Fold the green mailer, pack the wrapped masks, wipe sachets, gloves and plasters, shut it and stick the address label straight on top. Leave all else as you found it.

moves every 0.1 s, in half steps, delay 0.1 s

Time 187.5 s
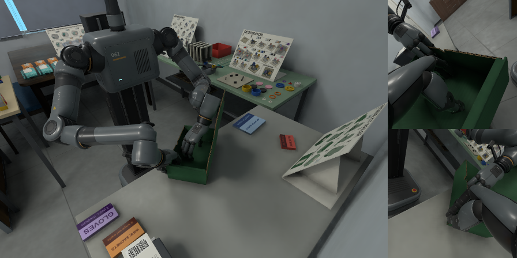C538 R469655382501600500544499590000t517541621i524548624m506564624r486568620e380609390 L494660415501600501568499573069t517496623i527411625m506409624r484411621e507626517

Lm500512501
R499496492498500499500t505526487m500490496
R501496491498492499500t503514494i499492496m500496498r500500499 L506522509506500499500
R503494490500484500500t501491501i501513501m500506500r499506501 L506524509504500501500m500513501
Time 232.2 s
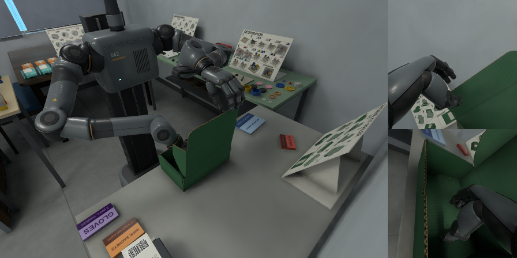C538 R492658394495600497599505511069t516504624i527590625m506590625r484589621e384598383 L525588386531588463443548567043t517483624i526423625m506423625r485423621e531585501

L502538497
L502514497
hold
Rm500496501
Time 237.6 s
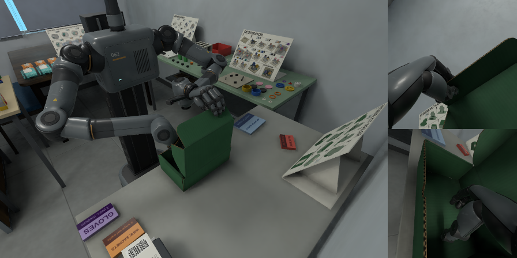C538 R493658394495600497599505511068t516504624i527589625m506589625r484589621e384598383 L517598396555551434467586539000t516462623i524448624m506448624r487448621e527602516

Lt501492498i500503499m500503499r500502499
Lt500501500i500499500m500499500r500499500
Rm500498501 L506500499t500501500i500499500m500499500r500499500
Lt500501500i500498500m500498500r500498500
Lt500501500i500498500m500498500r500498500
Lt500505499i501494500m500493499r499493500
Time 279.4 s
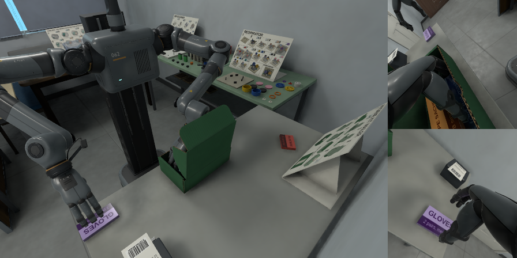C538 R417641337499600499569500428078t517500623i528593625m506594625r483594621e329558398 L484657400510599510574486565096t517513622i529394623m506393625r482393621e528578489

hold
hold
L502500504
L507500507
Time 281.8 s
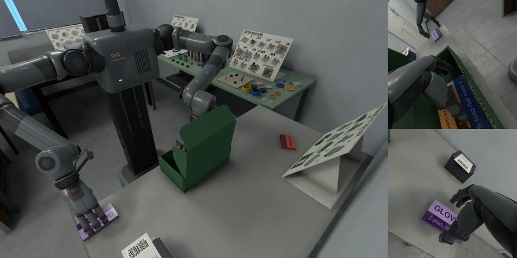C538 R417654336499600499569500427078t517500623i528593625m506594625r483594621e330568396 L490646402508599508572489569096t517513622i529393623m506393625r482393621e531573494

R500526503 L522438545489486512500
R502520501 L544468566488478514500
R502510501 L558486573490472510500
L562492568493468507500
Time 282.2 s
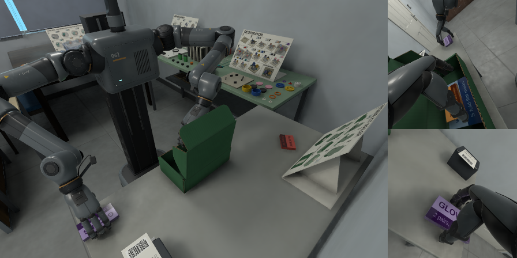C538 R417660336499600499569500427078t517500623i528593625m506594625r483594621e331573395 L496634412499600499563501578096t517513622i529393623m506393625r482393621e536567511

L561498563497466505500
R498500499 L560502557498466503500e491474579
L561502556499468502500
L561502553497470500500
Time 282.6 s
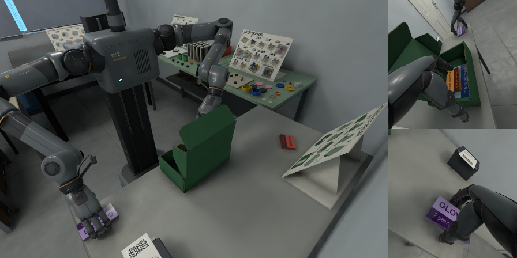C538 R417660336499600499569500427078t517500623i528593625m506594625r483594621e331573395 L509633425497600495541506591096t517513622i529393623m506393625r482393621e535562531

L537504534499480502500
L514502512
hold
hold
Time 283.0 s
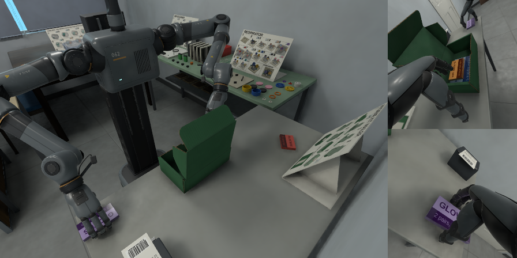C538 R418659337499600499569499427078t517500623i528593625m506594625r483594621e331573395 L516634431496600494530507595096t517513622i529393623m506393625r482393621e533559541

hold
hold
hold
R500498500
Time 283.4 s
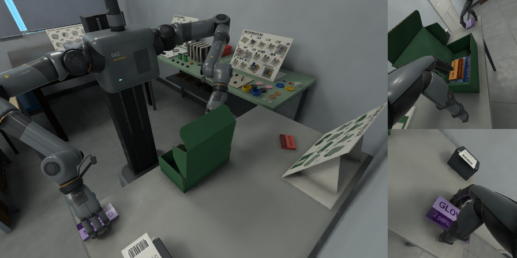C538 R417660337499600499569499427078t517500623i528593625m506594625r483594621e331573395 L516634430497600494531507595096t517513622i529393623m506393625r482393621e533559541

hold
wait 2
Rt500506500i499494500m500495500r500495500 L527498514501484498500t500495502i499510502m500506500r501506500
L554498528501468498500t500489502i499515502m500511500r501511500
Rt500506500i499494500m500495500r500495500 L565500536502462501500t500489502i499507501m500511500r501510499
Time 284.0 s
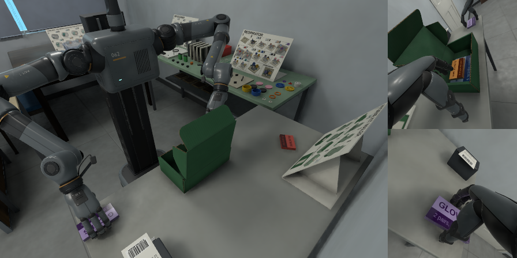C538 R417659336499600499569500427075t517501623i528592625m506593625r483593621e331573395 L518633431498600494526506596096t517512622i529396624m506394625r482395622e533559542

Rt500505500i499494500m500495500r500495500 L567500540502464501500t500494500i500503499m500504499r501508499
Rt500505500i499494500m500495500r500495500 L567498540503464500500t500496500i500502500m500504500
R500498500t500501500i500499500m500495500r500495500 L565498539503462500500t500497500i500503500m500504500
R499488502m500495500r500495500 L567498537503462500500t500496500m500503500
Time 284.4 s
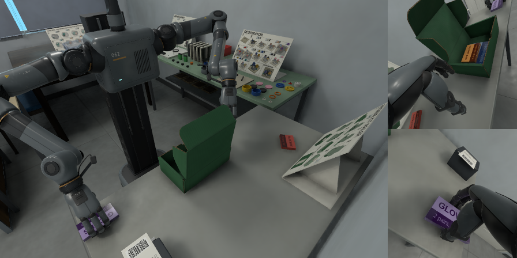C538 R418659337499600499569500427062t517507623i527585625m506586625r484586621e331573395 L532633439498600495499505600079t517501624i528407625m506404624r483407621e529556550

R499470502t500505500i500497500m500499500r500499500 L573498532503464500500t500499500
R500444500t500513500i500494500 L581498518503464500500t500496500i500501500m500501500
R502422501t500519499i499491499m500498499r500499500 L590496505503464500500t500501500i500500499
R499412502t501518499i499491500m500496499 L593500497504464501500t500501500
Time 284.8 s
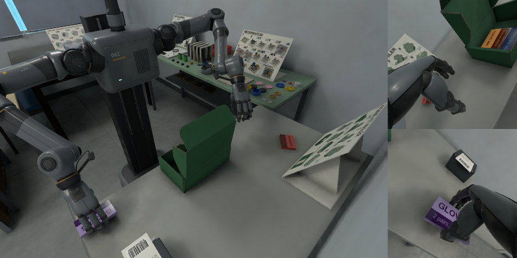C538 R417655337500600499569499427062t517506623i527584625m506585625r484584621e330568396 L546633445499600497474503597074t517498624i528408625m506407625r483407621e527555554

R498416503t501517499i499490500m500494499 L592502494503462502500i500499500e516512470
R499446502 L592500491503462500500
R499482502 L588500486501464498500
L573506476501464498500
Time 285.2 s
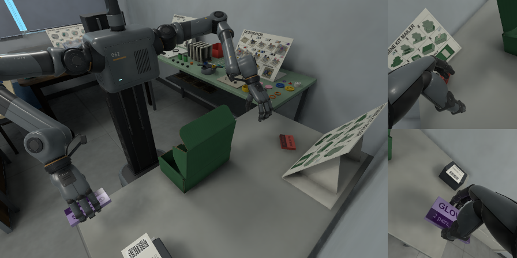C538 R417637337500600498569499427059t516508623i527584625m506585624r484585621e329555398 L569633444499600499446500584074t517499624i528408625m506408625r483407621e530557548

L559510468501462498500
L552512468501462498500
L551510470498464499500
L550510467498464499500
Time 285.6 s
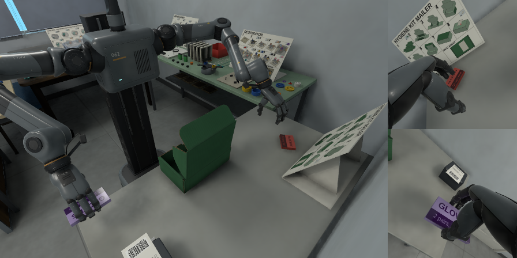C538 R417637337499600499569500427059t516508624i527584625m506585624r484585621e329554398 L583635439499600500424499565074t517499624i528408625m506408625r483407621e534564538

L550512464501464498500
L551512463501464498500
L553512464500462497500e504522422
L554512465500462497500
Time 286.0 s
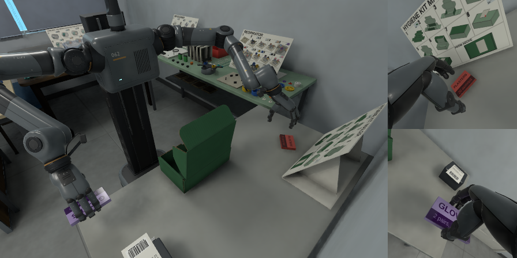C538 R417636337499600499569499427059t516508624i527584625m506585624r484585621e329554398 L593637432498600500411499546074t517499624i528408625m506408625r483407621e536570525

L550512467501466498500
L529508479501480498500
L509502491
Rt502517499m500495500
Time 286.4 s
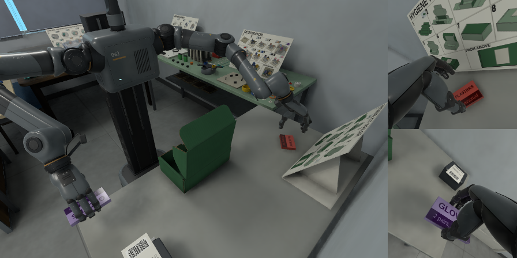C538 R417637337499600499569500427059t516508624i527584625m506585624r484585621e329554398 L604640425499600499402499521074t517499624i528408625m506408625r483407621e535575509

hold
L498500499500500500500
hold
R500502497
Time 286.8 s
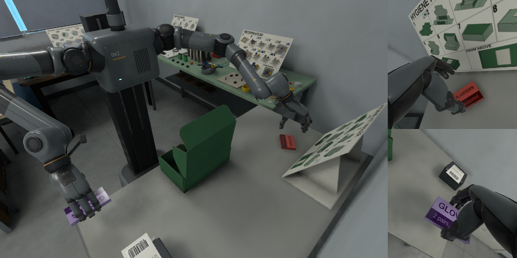C538 R417637337500600499569499427059t517508624i527584625m506584625r484585621e329554398 L605640425500600499402500520074t517499624i528408625m506408625r483407621e535575509

R500500497
hold
hold
hold
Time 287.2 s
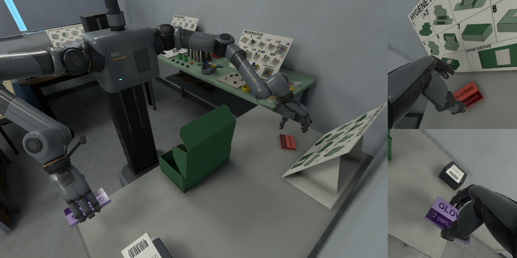C538 R417637337500600499569500427059t517508624i527584625m506584625r484585621e330555398 L605640425500600499402500520074t517499624i528408625m506408625r483407621e535575509

R527500534501494498500
R556498567501488498500
R565498581500486500500
R567498582500486500500
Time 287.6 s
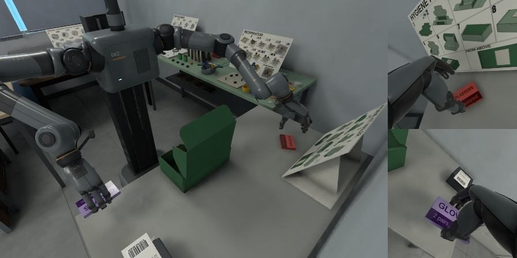C538 R425637346500600499573499431059t517508624i527584625m506584625r484585621e330556398 L605640425500600500402500520074t517499624i528408625m506408625r483407621e535575509

R564500582500484500500
R563500584500484500500
R563500584500486500500
R564500579500486500500
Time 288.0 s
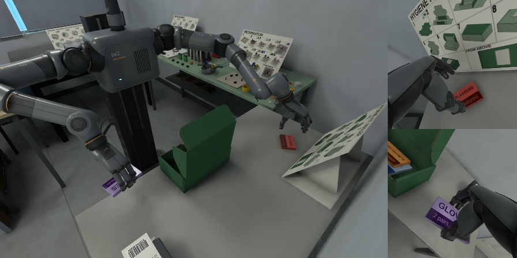C538 R439637364500600499580499440059t517508624i527584625m506584625r484585621e332565394 L605640425500600500402500520074t517499624i528408625m506408625r483407621e535575509

R567498575e543562474
R574498569
R576500566501502498500
R575504568501504498500
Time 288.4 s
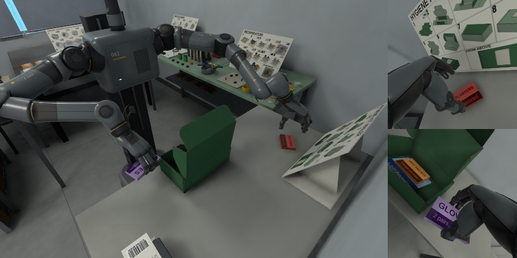C538 R454636379500600499583499444059t517508624i527584625m506584625r484585621e341579389 L605640425500600499402500520074t517499624i528408625m506408625r483407621e535575509

R579502565500508500500
R584502565500510500500e608564486
R590500559500514500500e619552491
R593500551500516500500e624544502
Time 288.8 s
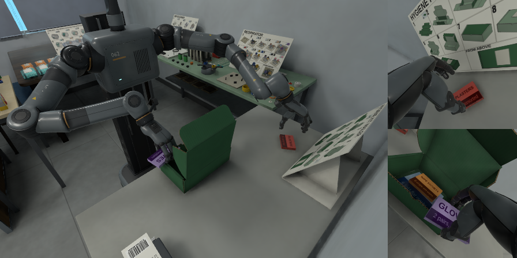C538 R472637393500600499579500438059t517508624i527584625m506584625r484585621e361595385 L605640425500600499402500520074t517499624i528408625m506408625r483407621e535575509

R594500547500518500500e624534512
R594502540500516500500e618522517
R591512518500514497500e601512520
R585526494500512497500
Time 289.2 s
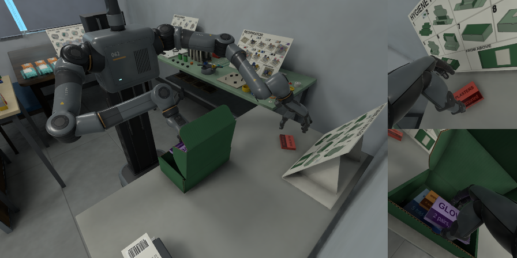C538 R492638402499600500570500429059t517508624i527584625m506584625r484585621e388603386 L605640425500600499402500520074t517499624i528408625m506408625r483407621e535575509

R559550483
R533566482
R512552486
R502528494
